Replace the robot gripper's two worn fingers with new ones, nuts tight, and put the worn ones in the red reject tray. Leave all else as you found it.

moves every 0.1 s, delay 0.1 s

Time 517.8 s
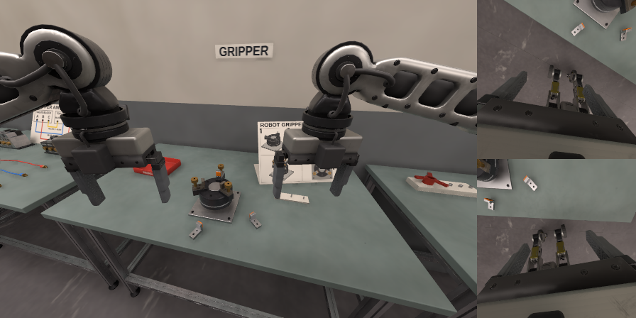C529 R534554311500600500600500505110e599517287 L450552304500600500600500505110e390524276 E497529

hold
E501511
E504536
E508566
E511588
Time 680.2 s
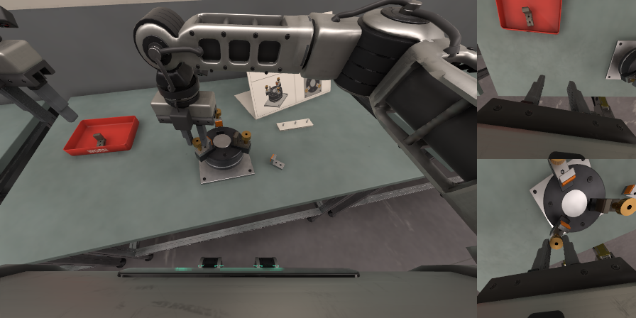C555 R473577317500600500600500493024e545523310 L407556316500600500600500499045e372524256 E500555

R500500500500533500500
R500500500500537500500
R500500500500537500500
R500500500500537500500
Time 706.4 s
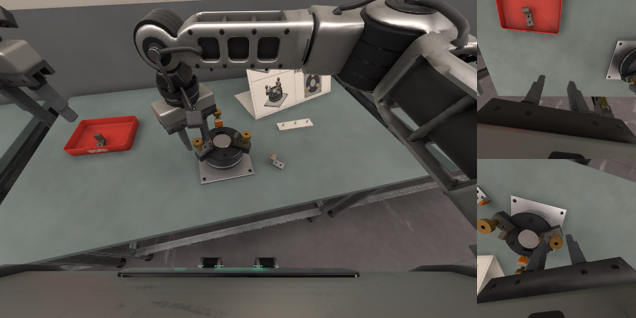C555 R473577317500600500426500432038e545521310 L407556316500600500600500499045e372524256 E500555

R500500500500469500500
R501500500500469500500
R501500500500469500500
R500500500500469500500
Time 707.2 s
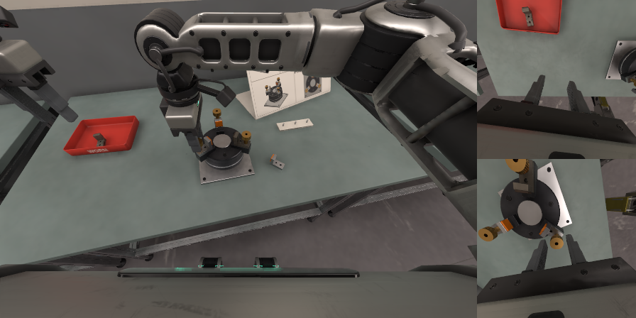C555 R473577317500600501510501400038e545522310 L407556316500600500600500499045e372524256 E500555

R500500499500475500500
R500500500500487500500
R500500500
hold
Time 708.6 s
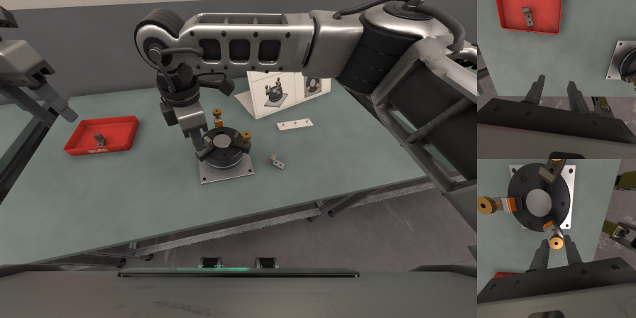C555 R473577317500600501543501410026e545522310 L407556316500600500600500499045e372524256 E500555

R500500500500500500496
hold
R500500500500500500496
hold
R500500500500500500496
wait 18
R500500500500507500500
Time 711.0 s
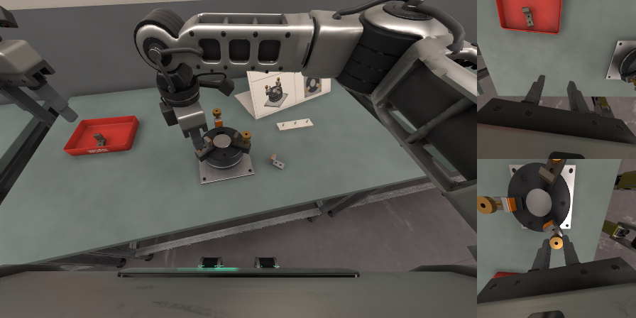C555 R473577317500600501543501410024e545522310 L407556316500600500600500499045e372524256 E500555

R500500500500523500500
R500500501500536500500
R500500501500540500500
R500500501500540500500
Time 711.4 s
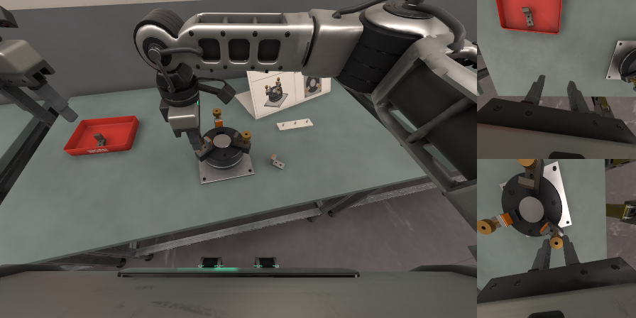C555 R473577317500600501507501400024e545522310 L407556315500600500600500499045e372524256 E500555

R500500500500540500500
R500500500500540500500
R500500500500540500500
R500500500500540500500
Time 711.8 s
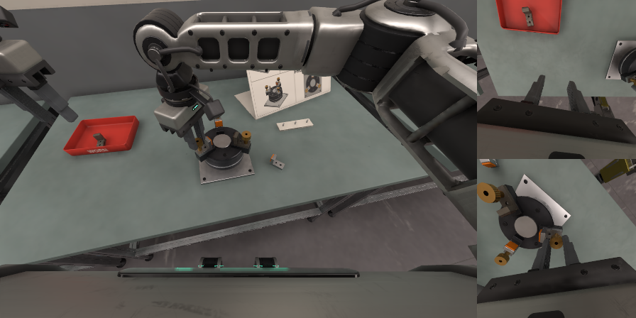C555 R473577317500600501450501413024e545522310 L407556316500600500600500499045e372524256 E500555

R500500500500540500500
R500500500500540500500
R500500500500540500500
R500500500500541500500
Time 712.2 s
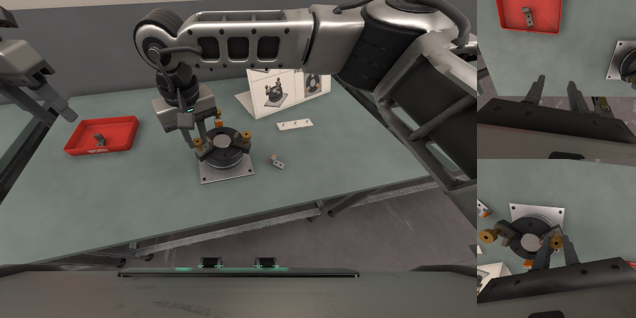C555 R473577317501600500410501456024e545521309 L407556316500600500600500499045e372524256 E500555

R500500500500541500500
R500500500500540500500
R501500500500540500500
R501500500500540500500
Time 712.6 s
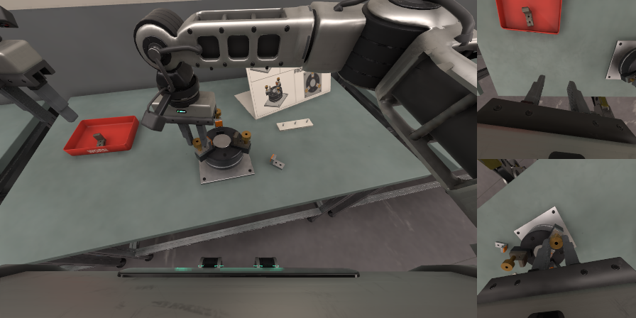C555 R473577318501600500401501515024e545520309 L407556316500600500600500499045e372524256 E500555

R500500500500540500500
R500500500500540500500
R500500500500540500500
R500500500500540500500
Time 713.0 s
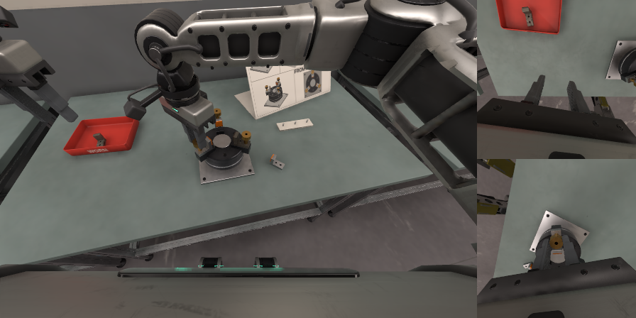C555 R473577318500600500427501568024e545519309 L407556316500600500600500499045e372524256 E500555

R500500500500533500500
R500500500500517500500
R500500500500505500500
hold
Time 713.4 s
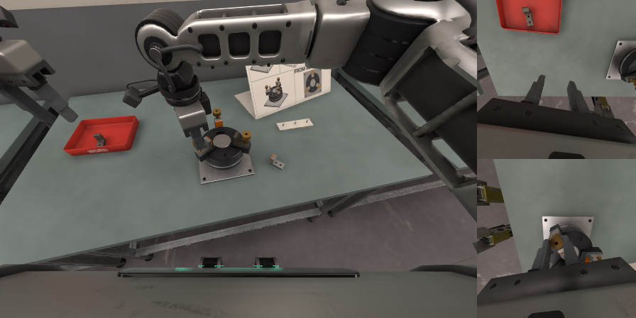C555 R473577318500600499457501590024e545518309 L407556316500600500600500499045e372524256 E500555

hold
R500500500500500500515
R500500500500500500514
hold
hold
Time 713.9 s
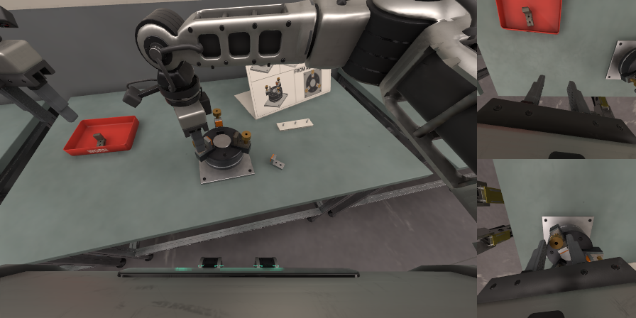C555 R473577318500600499457501590038e545518309 L407556316500600500600500499045e372524256 E500555

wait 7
R500500500500494500500
R500500500500482500500
R500500500500473500500
R500500500500469500500
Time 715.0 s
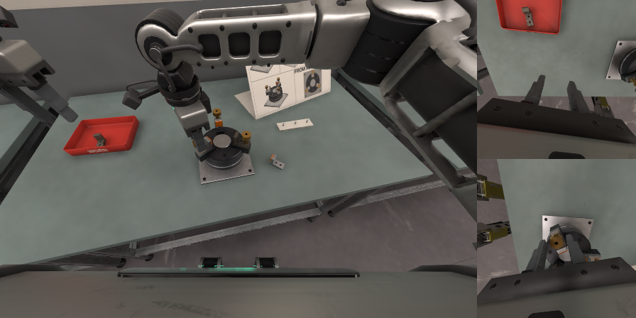C555 R474577318500600499447501585038e545518309 L407556316500600500600500499045e372524256 E500555

R499500500500469500500
R499500499500469500500
R500500499500469500500
R500500500500469500500
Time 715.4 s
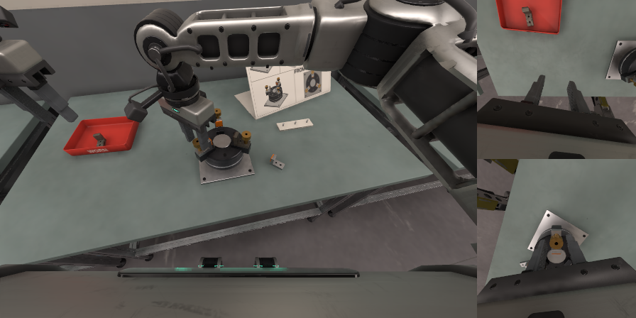C555 R473577317501600500415501552038e545519309 L407556316500600500600500499045e372524256 E500555

R500500501500469500500
R500500500500469500500
R500500500500469500500
R501500500500469500500
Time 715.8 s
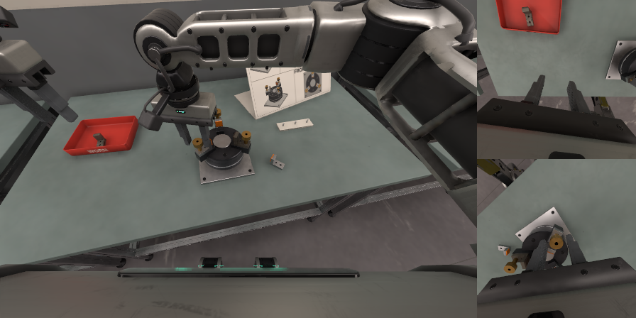C555 R473577317501600500400501508038e545520309 L407556316500600500600500499045e372524256 E500555

R500500500500469500500
R500500500500469500500
R500500500500469500500
R500500500500469500500
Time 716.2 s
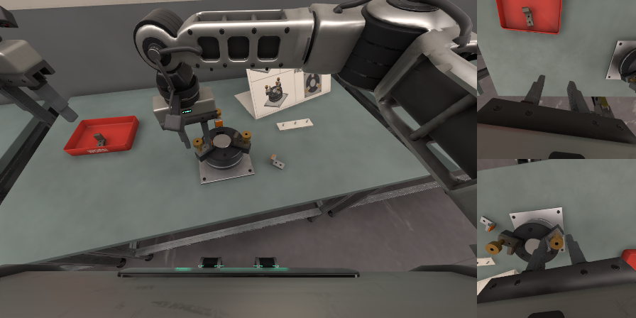C555 R473577317501600500407501463038e545521309 L407556316500600500600500499045e372524256 E500555

R499500500500468500500
R499500500500468500500
R500500501500469500500
R500500501500469500500
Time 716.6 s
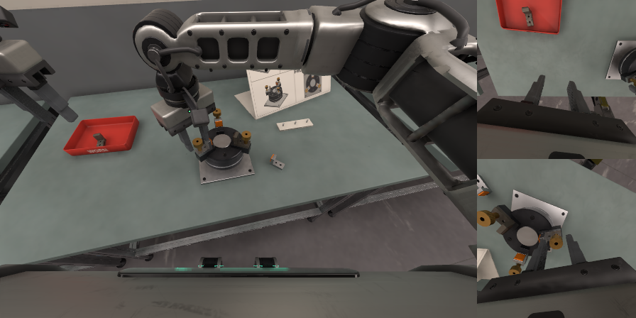C555 R473577317501600501439501421038e545521310 L407556315500600500600500499045e372524256 E500555

R500500500500469500500
R500500500500469500500
R500500500500469500500
R501500500500469500500
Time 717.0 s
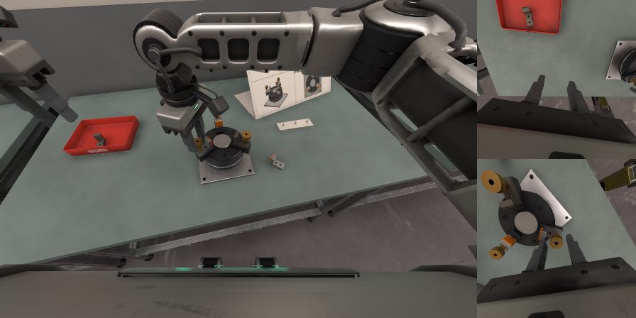C555 R473577317500600501475501403038e545522310 L407556315500600500600500499045e372524256 E500555

R501500500500469500500
R500500500500469500500
R500500500500469500500
R500500500500475500500
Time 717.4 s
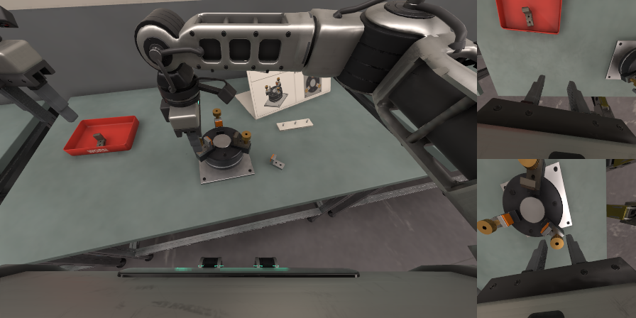C555 R473577318500600501521501402038e545522310 L407556316500600500600500499045e372524256 E500555

R500500500500487500500
hold
hold
hold
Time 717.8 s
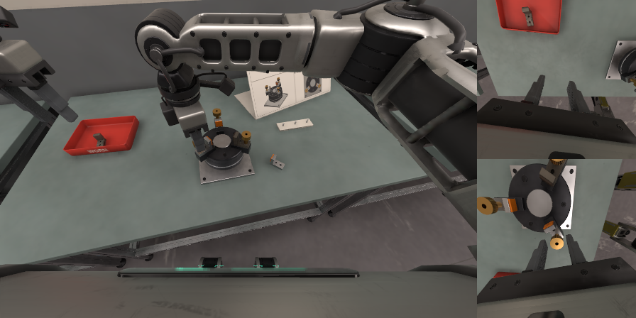C555 R473577317500600501543501410038e545522310 L407556316500600500600500499045e372524256 E500555

R500500499
hold
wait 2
R500500500500500500496
hold
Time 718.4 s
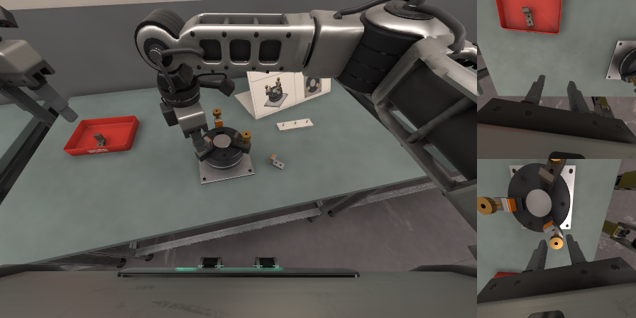C555 R473577317500600501543501410038e545522310 L407556316500600500600500499045e372524256 E500555

R500500500500500500496
hold
R500500500500500500496
hold
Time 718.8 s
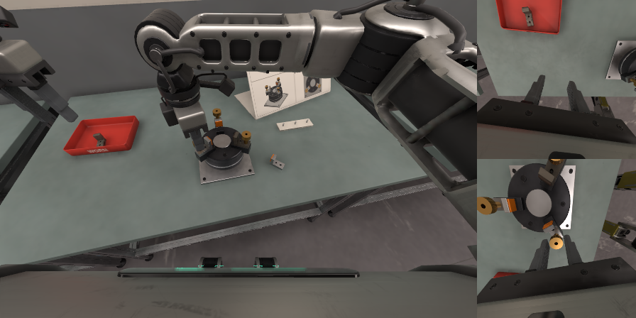C555 R473577317500600501543501410030e545522310 L407556316500600500600500499045e372524256 E500555

R500500500500500500496
hold
R500500500500500500496
hold
R500500500500500500496
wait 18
R500500500500507500500
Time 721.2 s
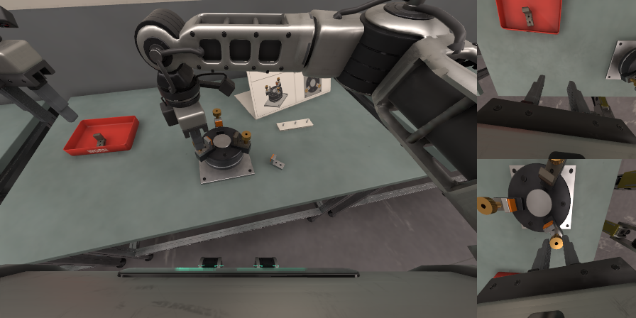C555 R473577317500600501543501410024e545522310 L407556316500600500600500499045e372524256 E500555

R500500500500523500500
R500500500500535500500
R500500500500540500500
R500500500500540500500
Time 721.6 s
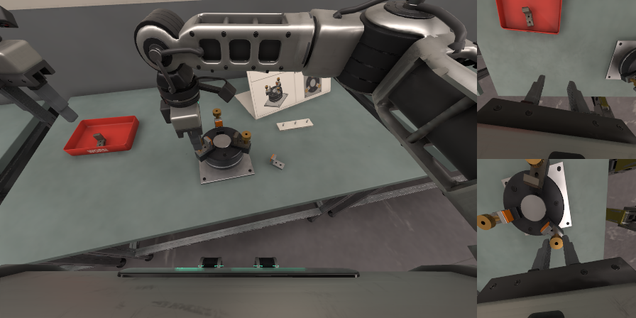C555 R473577317500600501515501401024e545522310 L407556316500600500600500499045e372524256 E500555

R500500500500540500500
R500500500500540500500
R500500500500540500500
R500500500500540500500
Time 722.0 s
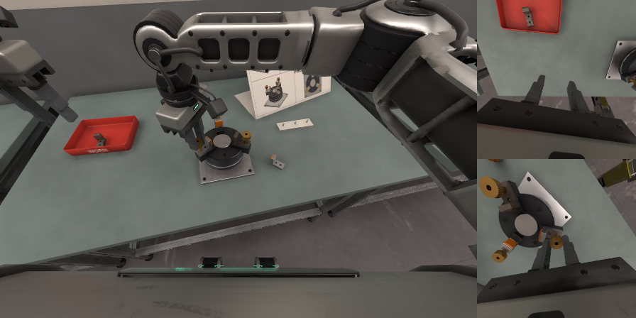C555 R473577317501600501457501410024e545521310 L407556316500600500600500499045e372524256 E500555

R500500500500541500500
R500500500500541500500
R500500500500540500500
R500500500500540500500
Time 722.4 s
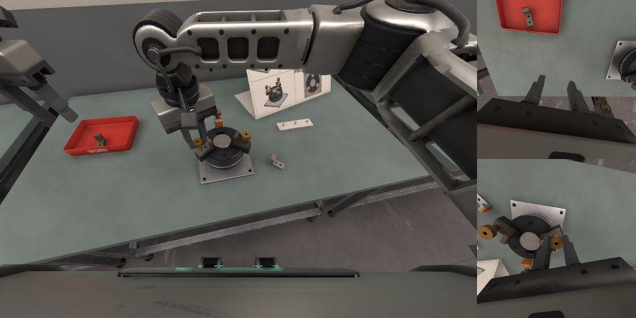C555 R473577317501600500413501450024e545521309 L407556316500600500600500499045e372524256 E500555

R500500500500540500500
R500500500500540500500
R500500500500540500500
R500500500500540500500
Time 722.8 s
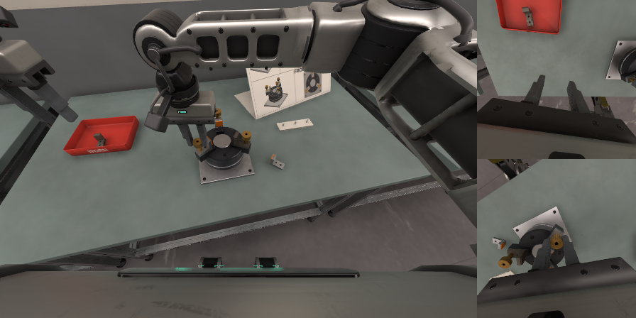C555 R473577317501600500400501508024e545520309 L407556316500600500600500499045e372524256 E500555

R500500500500540500500
R500500500500541500500
R500500500500541500500
R500500500500540500500
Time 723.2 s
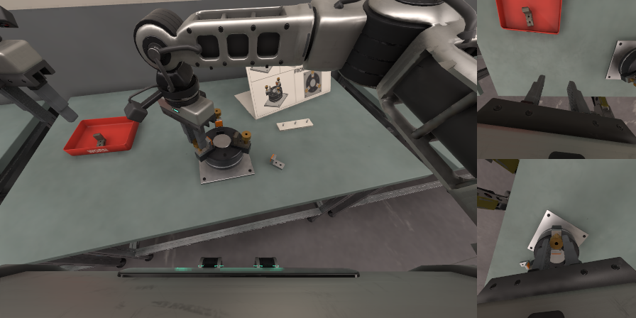C555 R473577317501600499422501563024e545519309 L407556316500600500600500499045e372524256 E500555

R500500500500532500500
R500500500500517500500
hold
hold
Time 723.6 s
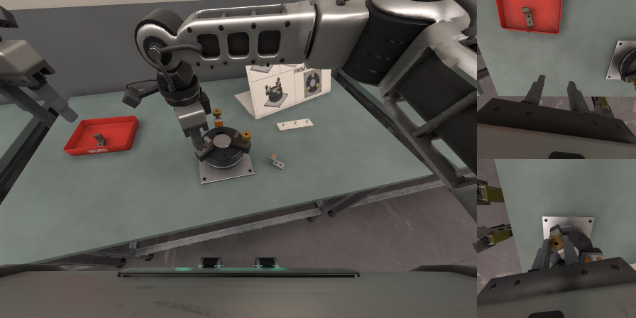C555 R473577317500600499457501590024e545518309 L407556316500600500600500499045e372524256 E500555

R500500500500500500515
R500500500500500500514
hold
hold
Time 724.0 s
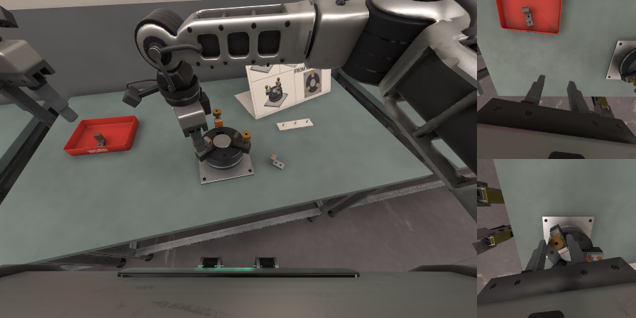C555 R473577317500600499457501590038e545518309 L407556316500600500600500499045e372524256 E500555

hold
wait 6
R500500500500494500500
R500500500500482500500
R500500500500473500500
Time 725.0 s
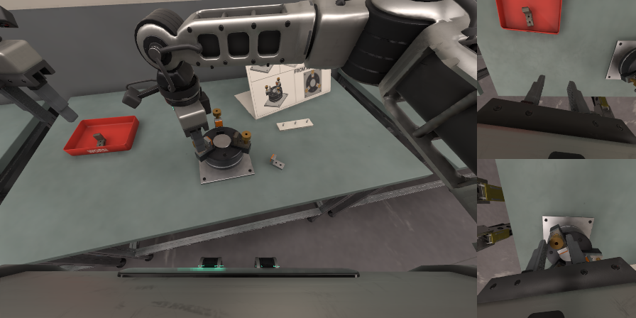C555 R473577317500600499451501587038e545518309 L407556316500600500600500499045e372524256 E500555

R500500500500469500500
R500500500500469500500
R500500500500469500500
R500500500500469500500
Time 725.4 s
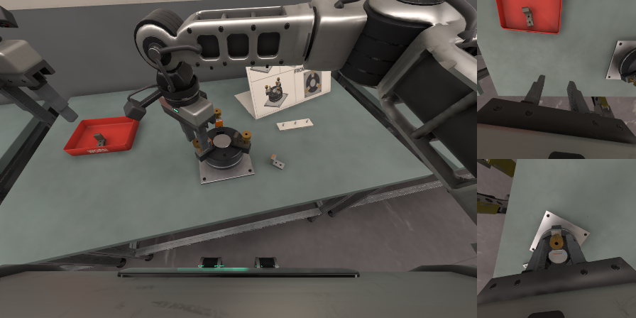C555 R473577317501600499418501557038e545519309 L407556316500600500600500499045e372524256 E500555

R500500500500469500500
R500500499500469500500
R500500500500469500500
R500500500500469500500
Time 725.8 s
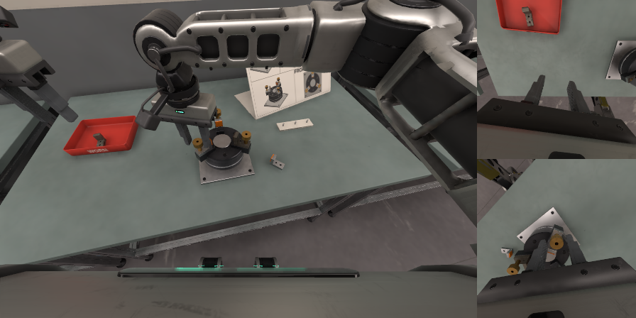C555 R473577317501600500401501514038e545520309 L407556316500600500600500499045e372524256 E500555

R500500500500469500500
R500500500500469500500
R500500501500469500500
R500500501500469500500
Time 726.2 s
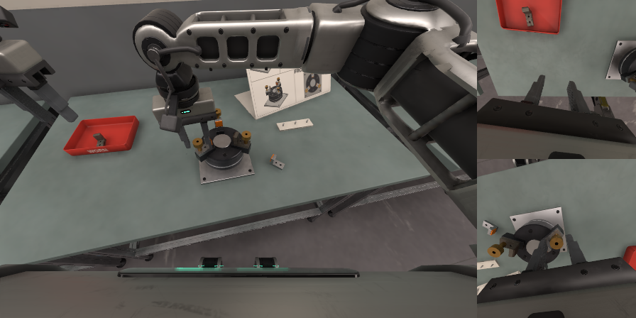C555 R473577317501600500405501468038e545520309 L407556316500600500600500499045e372524256 E500555

R500500500500469500500
R500500500500469500500
R500500500500469500500
R500500500500469500500
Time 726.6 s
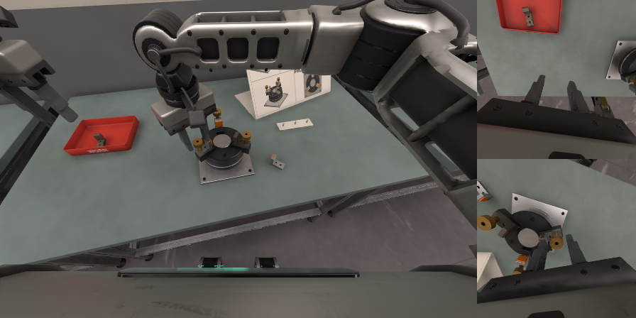C555 R473577317501600501430501429038e545521309 L407556316500600500600500499045e372524256 E500555

R500500500500468500500
R500500500500469500500
R500500500500469500500
R500500500500469500500
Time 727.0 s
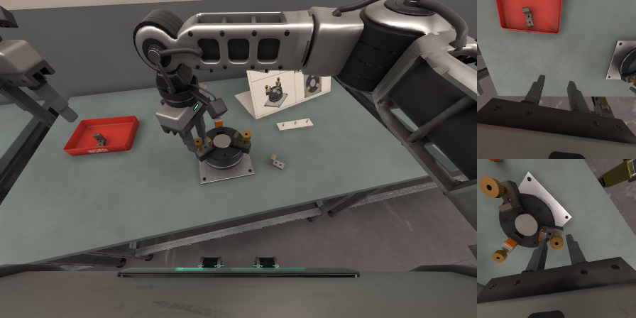C555 R473577317501600501469501405038e545521310 L407556316500600500600500499045e372524256 E500555

R500500500500469500500
R500500500500469500500
R500500500500469500500
R500500500500469500500
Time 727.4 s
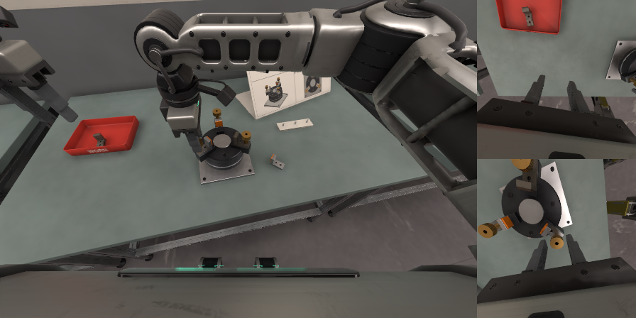C555 R473577317500600502515502401038e545522310 L407556316500600500600500499045e372524256 E500555

R500500500500474500500
R500500500500487500500
hold
R500500500500500500500
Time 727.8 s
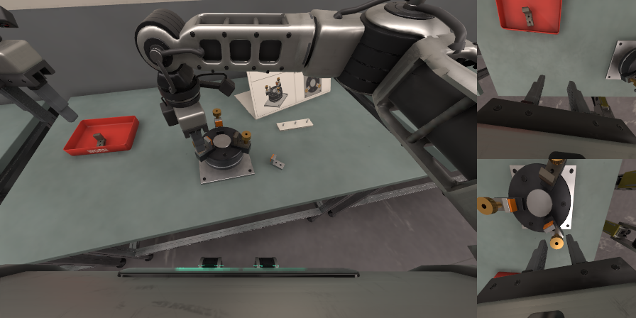C555 R473577317499600501543502410038e545522310 L407556316500600500600500499045e372524256 E500555

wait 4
R500500500500500500496
hold
R500500500500500500496
hold
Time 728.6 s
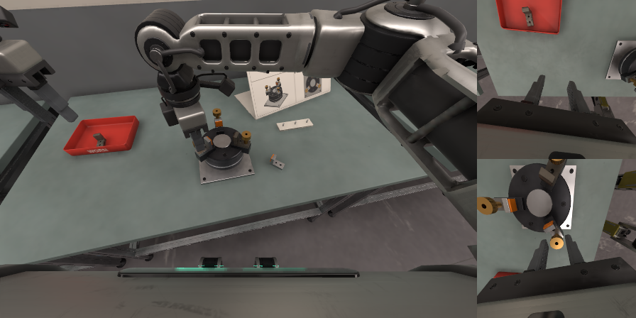C555 R473577317499600501543502410034e545522310 L407556316500600500600500499045e372524256 E500555

R500500500500500500496
hold
R500500500500500500496
hold
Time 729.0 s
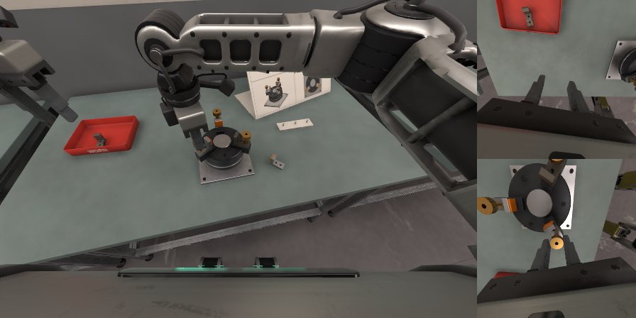C555 R473577317499600501543502410026e545522310 L407556316500600500600500499045e372524256 E500555

R500500500500500500496
hold
R500500500500500500496
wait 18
R500500500500507500500
R500500500500523500500
R500500500500536500500
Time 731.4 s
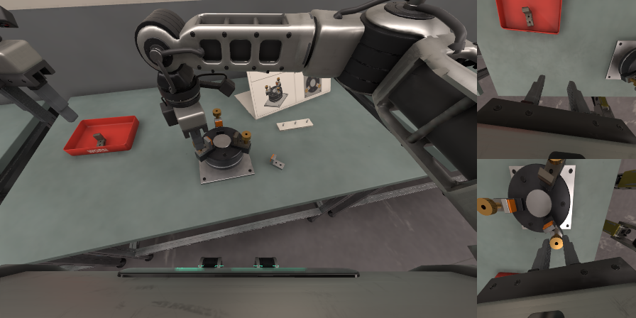C555 R473577317500600501539501408024e545522310 L407556316500600500600500499045e372524256 E500555

R500500500500540500500
R500500500500540500500
R500500500500540500500
R500500500500540500500
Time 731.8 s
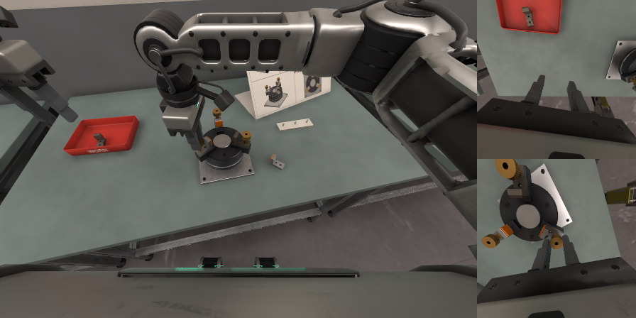C555 R473577317500600501477501403024e545521310 L407556316500600500600500499045e372524256 E500555

R500500500500540500500
R500500500500540500500
R500500500500540500500
R500500500500541500500
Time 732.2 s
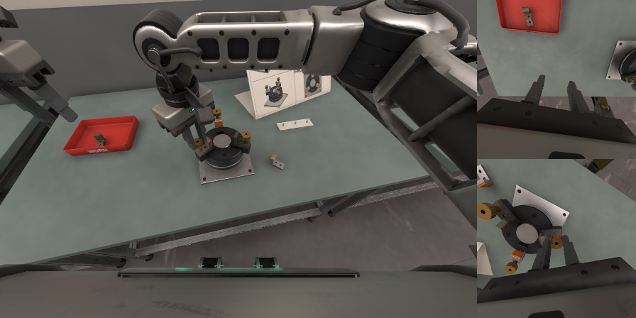C555 R473577317501600501427501432024e545521309 L407556316500600500600500499045e372524256 E500555

R500500500500541500500
R500500500500540500500
R500500500500540500500
R500500500500540500500
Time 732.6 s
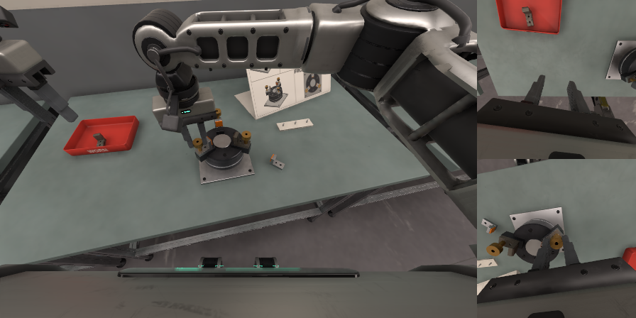C555 R473577317501600500402501478024e544520309 L407556316500600500600500499045e372524256 E500555

R500500500500540500500
R500500500500540500500
R500500500500540500500
R500500500500540500500
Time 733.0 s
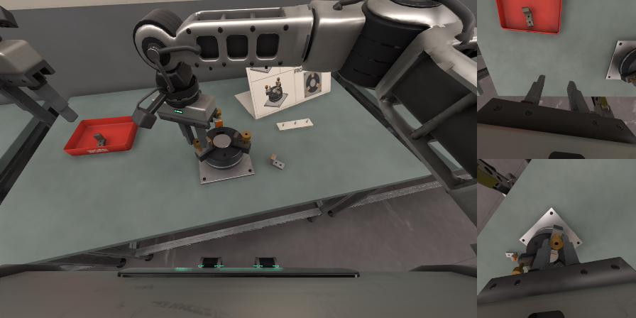C555 R473577317501600499407501537024e544519309 L407556316500600500600500499045e372524256 E500555

R500500500500541500500
R500500500500541500500
R500500500500533500500
R500500500500517500500
